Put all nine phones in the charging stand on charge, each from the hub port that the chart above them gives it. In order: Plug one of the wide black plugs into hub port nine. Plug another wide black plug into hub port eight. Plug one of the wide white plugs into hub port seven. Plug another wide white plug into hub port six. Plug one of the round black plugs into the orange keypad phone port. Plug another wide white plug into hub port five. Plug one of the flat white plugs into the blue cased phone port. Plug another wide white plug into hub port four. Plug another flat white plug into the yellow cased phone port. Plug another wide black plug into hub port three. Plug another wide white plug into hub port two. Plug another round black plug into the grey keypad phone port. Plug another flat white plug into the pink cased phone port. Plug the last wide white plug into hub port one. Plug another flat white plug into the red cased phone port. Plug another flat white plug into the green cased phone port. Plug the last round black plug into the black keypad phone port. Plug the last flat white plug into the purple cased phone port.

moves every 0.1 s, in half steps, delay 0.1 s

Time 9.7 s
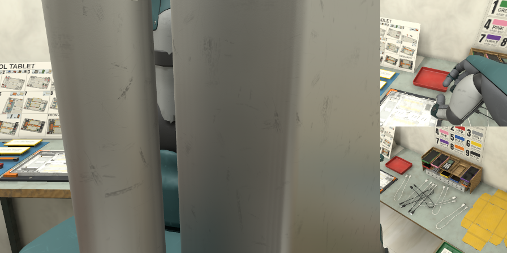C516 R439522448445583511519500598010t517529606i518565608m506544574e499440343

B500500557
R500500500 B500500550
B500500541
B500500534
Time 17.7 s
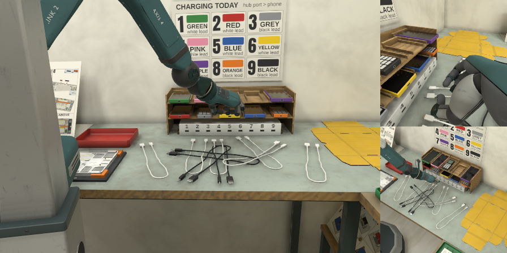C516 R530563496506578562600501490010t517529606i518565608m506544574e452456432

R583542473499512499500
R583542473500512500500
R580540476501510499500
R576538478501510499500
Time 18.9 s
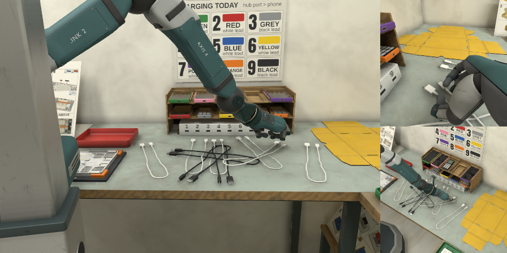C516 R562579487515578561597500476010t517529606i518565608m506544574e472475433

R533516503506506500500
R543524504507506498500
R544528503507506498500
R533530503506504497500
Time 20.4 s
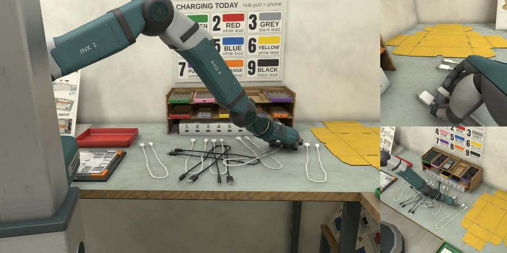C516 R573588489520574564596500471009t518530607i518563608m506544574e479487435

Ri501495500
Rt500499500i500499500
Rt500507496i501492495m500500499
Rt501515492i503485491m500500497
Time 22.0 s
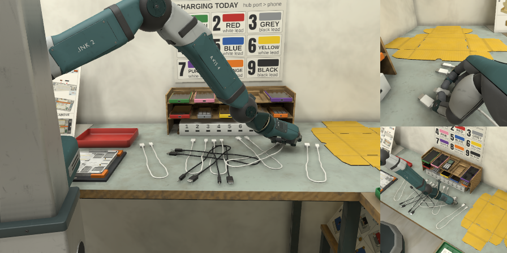C516 R573584488520574564596500471001t518535606i519557609m506544565e478484434

R515474475482494505500
R524484462475490506500
R531496458472486507500
R529514461472484507500
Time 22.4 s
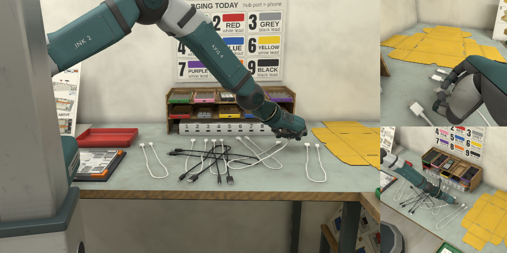C516 R576579482514582555597500475001t518535606i519557609m506544563e478481431

R520526467479488505500
R511532477489494503500
R504532487
R500528492499500499500
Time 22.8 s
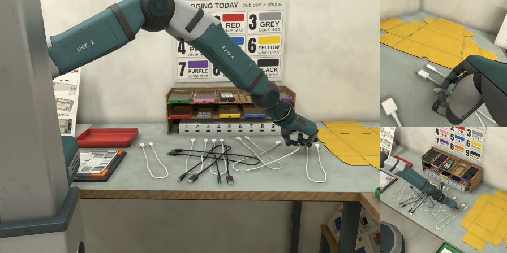C516 R580584475507590542599500483001t518535606i519557609m506544563e481485429

R500518494
hold
hold
hold
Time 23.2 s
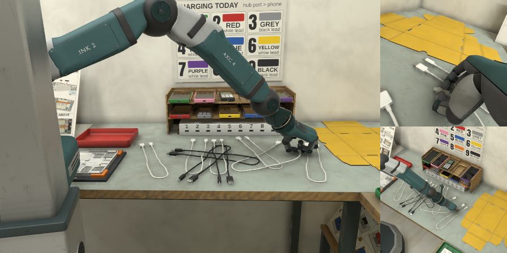C516 R580588474507590542599500484001t519535606i519557609m506544563e482487429

Rt501511495i502489494m500501500
Rt500501500i500499500m500500499
Rt500498500i500502500m500499500
Rt500495500i500504500m500499500
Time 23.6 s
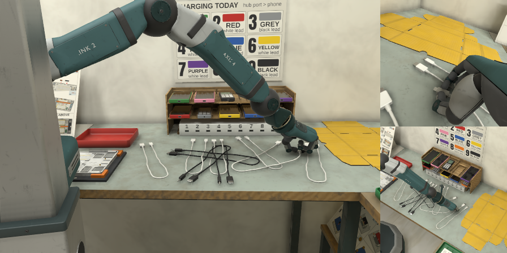C516 R580588474507590542599500484001t519534607i519557609m506544563e482487429

Rt500492501i499509499m500499503
Rt499492501i499508499m500500506
Rt499498499i499505499m500500508
Rt499501499i500501500
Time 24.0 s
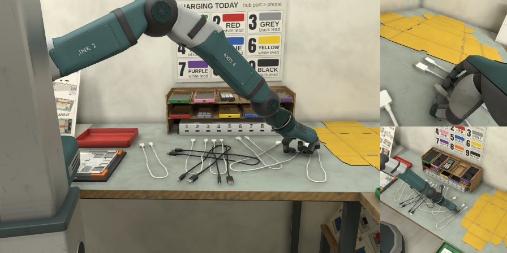C516 R580588474507590542599500484012t518527607i518564608m506543565e482488429

R500494497m500500505
R500484494t500501500i500499500m500500504
R500474492500502500500t500501500
R500470492
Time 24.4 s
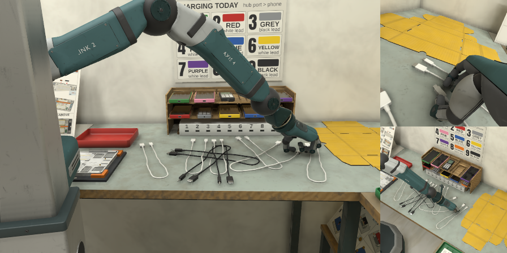C516 R580586473507591542599500483011t518528606i518565608m506543573e482486429

R487474505506504500500
R464484527513506498500
R446490546520508497500
R437492553524508495500
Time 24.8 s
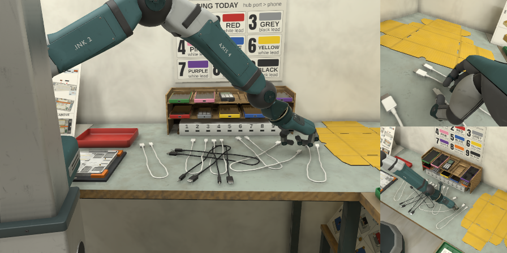C516 R577581475509588546598500480011t518529606i518565608m506543574e479481429

R438492551524506495500
R450494544520504497500
R467498529513502498500
R483500515
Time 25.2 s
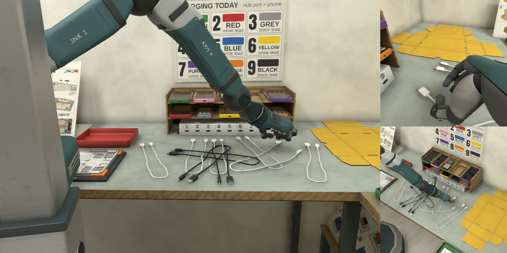C516 R566579484514580558597500476011t518529606i518565608m506543574e473476433

hold
hold
R500500503
R506504508t500499500i500501500
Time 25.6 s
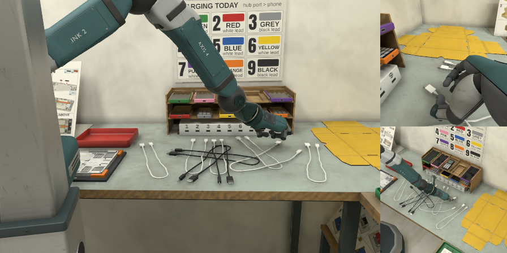C516 R563579487515578561597500476011t518529606i518565608m506543574e473476433

R516514521501498499500
R526522530
R529528533500498500500t500499500i500501500
R525530529500498500500
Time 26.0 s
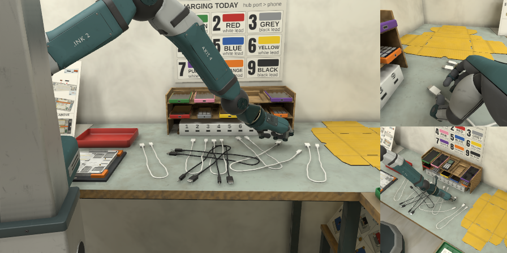C516 R566582491515577562597500477012t518528606i518566608m506543574e475480436

R516532521
R509524511
R503510503
hold
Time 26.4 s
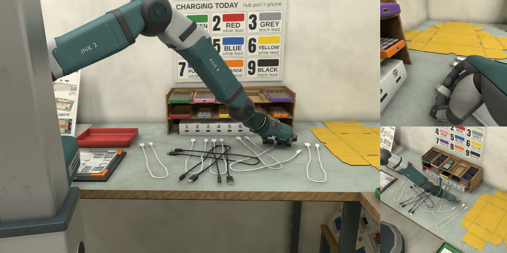C516 R570588496514577562598500478012t518527606i518566608m506543574e478488438

R500502500500500500500
hold
Rt500505500i500495500
hold
hold
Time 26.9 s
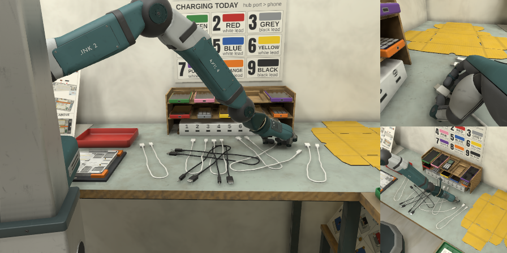C516 R570588496514577562598500478012t518528606i518566608m506543574e478488439

R499502499i501495500
Rt499497500i500499500
Rt500504497i501493497m500500498
R499498499t501512493i502488492m500500497
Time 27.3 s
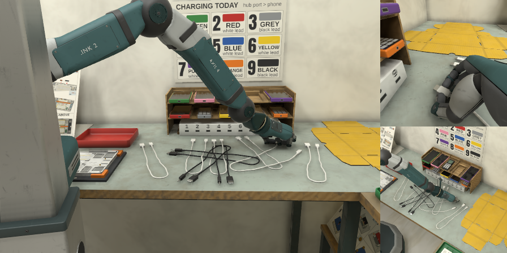C516 R570588496514577562598500478006t518532606i518561608m506543574e478488438

R499488499t502519490i504484489m500500497
R500478497t502514494i503488493m500500497
R500476497t501511496i502489495m500500497
R501476496497500500500t501508497i501492497m500500497
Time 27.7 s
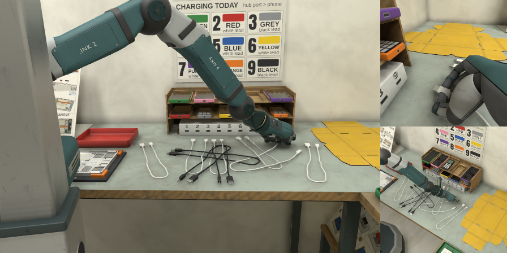C516 R570586496514577562597500478004t518533605i518560607m507543571e478486438

R504476496494498500500m500500497
R508478497489494503500m500500497
R517478497482490505500
R524484495475484504500i502491495m500500497
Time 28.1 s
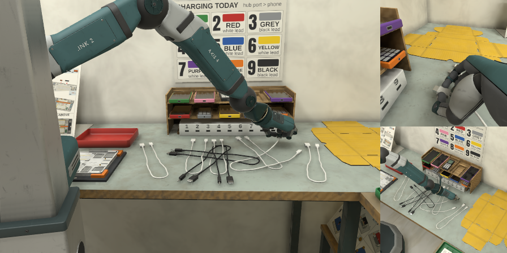C516 R571581495512580559598500480003t518533606i518560608m507543567e476483437

R531496493470480502500
R528510493473480502500
R518524492480484501500m500501498
R511530491487490499500
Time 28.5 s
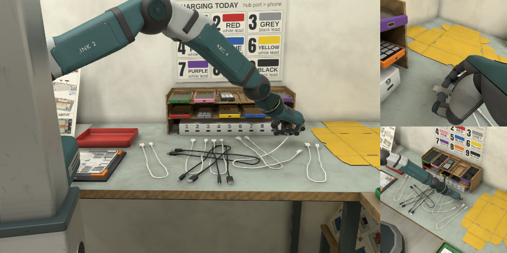C516 R576581493503590543600500493004t518533606i519560608m507543564e479487437

R505528491
R501524493
R500520494
R498514496
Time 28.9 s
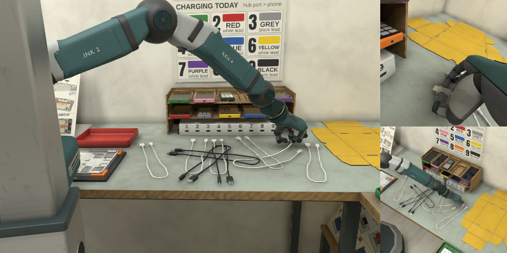C516 R578587491501593538600500498004t518533606i519560608m507544563e481491437

R500506497
Rt501510495i502489494m500501500
Rt501512494i502487493
Rt501514493i502486491
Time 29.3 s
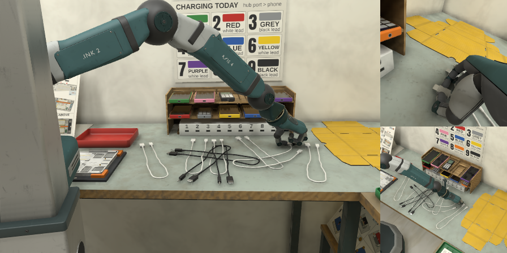C516 R578588490502593538600499498004t518533606i519560608m507544563e481492437

Rt502516492i503484490
Rt501512494i501488493
Rt501503499i498495498
Rt500499500i499501500
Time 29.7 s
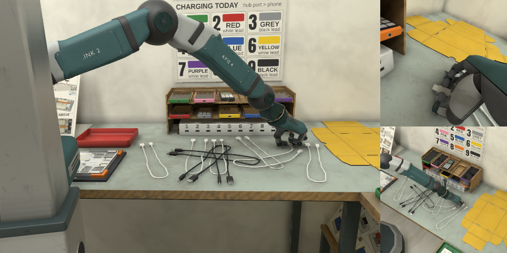C516 R578588490501593538600499497004t518533606i519560608m507545563e481492437

Rt500496500i500504500
Rt500495501
Ri500503500
Rt500498500
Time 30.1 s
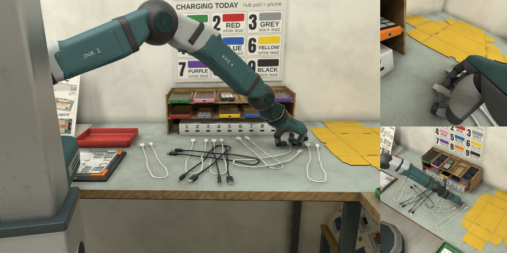C516 R578588490501593538600499497009t518530606i518563608m507545563e481492437

hold
R500498500
R500488497
R500478494501502501500t499500500i499501500m500499503
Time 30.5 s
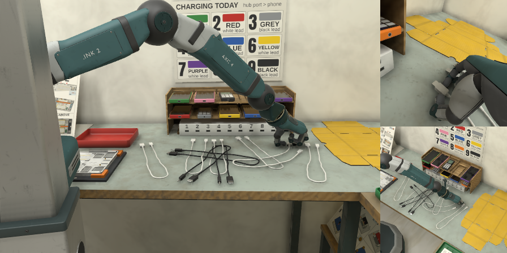C516 R578588490501593538600500497011t519528606i518564608m507545563e481492437

R498470490m500499507
R498468487499500501500m500498507
R488468481492494503500m500499507
R479468475485488505500m500500505
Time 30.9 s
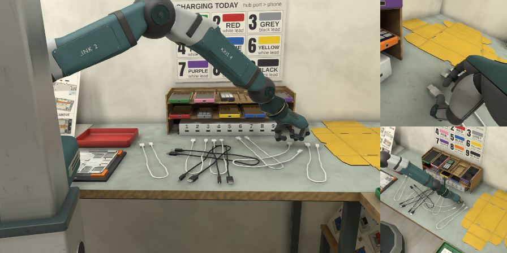C516 R577583488501593538600500496011t518529606i518565608m507544569e480488435

R474468470480484506500
R472470471478480506500
R472474474476476508500m500500501
R472480477476476511500
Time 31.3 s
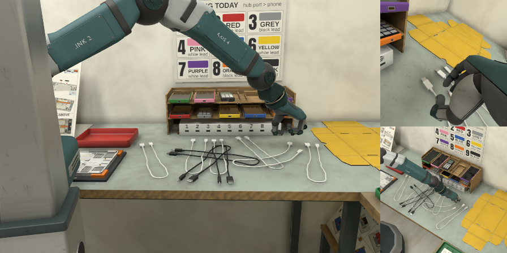C516 R572576482494597525600504508011t518529606i517565608m507543573e477480433

R475484480476476511500
R477486484479474511500
R475490485479474511500
R475492485480474509500
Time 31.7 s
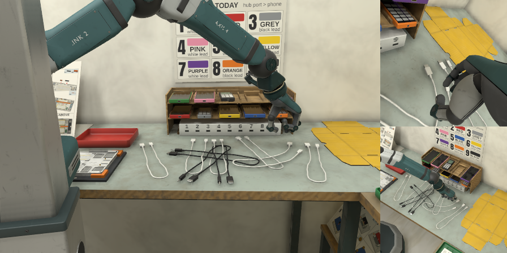C516 R566572477484599506596514525011t518529606i517565608m507543574e475477431

R477492487482472510500
R477492487481472512500
R477494487483472512500
R477494487483472512500
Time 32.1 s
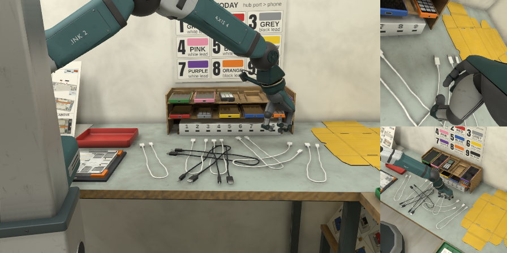C516 R560571473477597488588526541011t518529606i517565608m507543574e474477431

R476492488483470512500
R476494488485470513500
R477494487485470513500
R475496485488470513500
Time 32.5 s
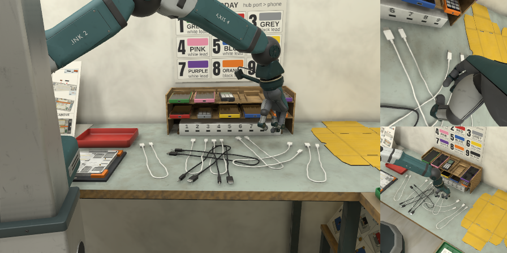C516 R555569470473592471574538555011t518529606i517565608m507543574e474477432

R475498485488470513500
R477498487489470514500
R477498487489470514500
R475498485491470516500
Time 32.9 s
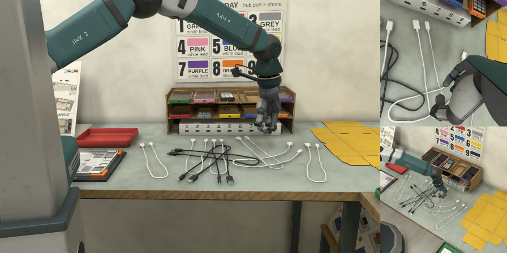C516 R550568466473586457556550566011t518529606i517565608m507543574e475478433

R474498487491470516500
R476500488491468516500
R477500487493468516500
R475502485493470516500
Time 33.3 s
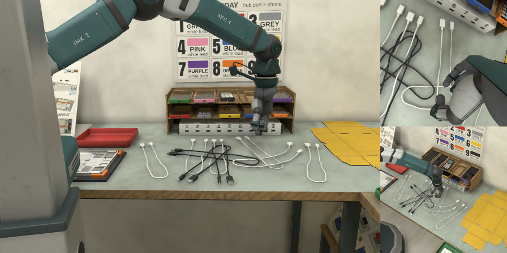C516 R544568462475580445533560573011t518529606i517565608m507543574e475479433

R475502485495470517500
R477504487495470517500
R474506487496470519500
R473506485496470519500
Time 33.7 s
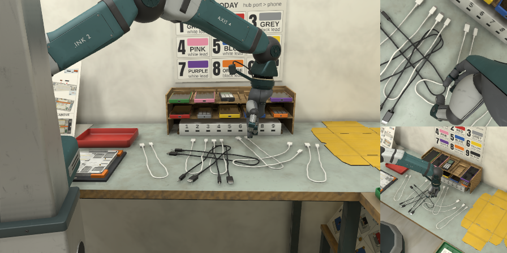C516 R539568459480575437508566575011t518529606i517565608m507543574e476480434

R474504487496470519500
R475504485499470518500
R475506485499470518500
R474506487501470520500
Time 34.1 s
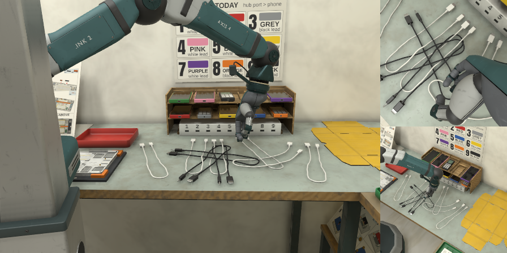C516 R534569456485571431481566573011t518529606i517565608m507543574e476481435

R474508487501470520500
R473508485502472521500
R474508484502472521500
R474508484502472521500
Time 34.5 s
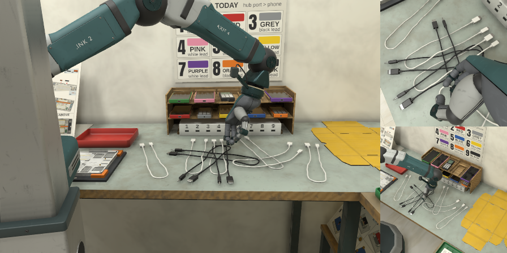C516 R528571453491570429456561566011t518529606i517565608m507543574e476482435

R474508484504474523500
R473508485504474523500
R473510485506474522500
R474510484506474522500
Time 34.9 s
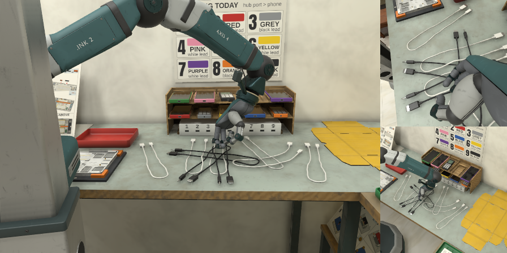C516 R523573449494571430434550557011t518529606i517565608m507543574e476483436

R474508484506476522500
R475508485508476524500
R473510485508476524500
R473510485508478524500
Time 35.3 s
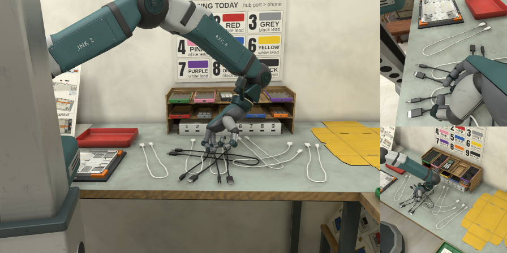C516 R517575446495574433417534545011t518529606i517565608m507543574e477483436

R474510484511478524500
R475512482511478524500
R477510484511480524500
R477510487509484522500
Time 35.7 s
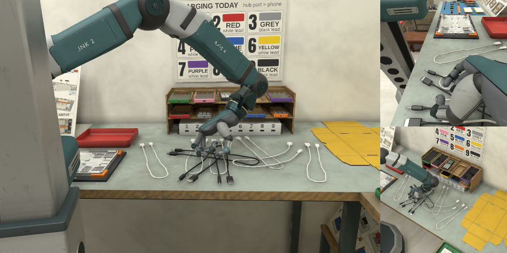C516 R511577443492578438406516531011t518529606i517565608m507543574e477484436

R481508491508488518500
R487504493505492513500
R494502495503496506500
hold
